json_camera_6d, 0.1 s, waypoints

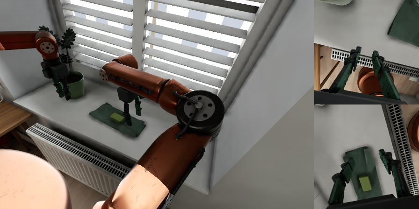R -115 62 721, 2 80 60, -45 55 -71, 70. L -494 -52 776, -13 75 65, 92 34 -21, 33. Camera 693, 13 -75 -65
{"right": {"position": [-0.115, 0.062, 0.721], "rotation": [0.892, 0.258, -0.371, -0.451, 0.547, -0.705], "gripper": 0.070}, "left": {"position": [-0.494, -0.052, 0.776], "rotation": [0.379, -0.567, 0.732, 0.916, 0.343, -0.208], "gripper": 0.033}}

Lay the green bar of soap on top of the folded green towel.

{"right": {"position": [-0.107, 0.065, 0.715], "rotation": [0.894, 0.251, -0.371, -0.448, 0.540, -0.712], "gripper": 0.070}, "left": {"position": [-0.494, -0.052, 0.777], "rotation": [0.376, -0.557, 0.741, 0.917, 0.340, -0.210], "gripper": 0.033}}
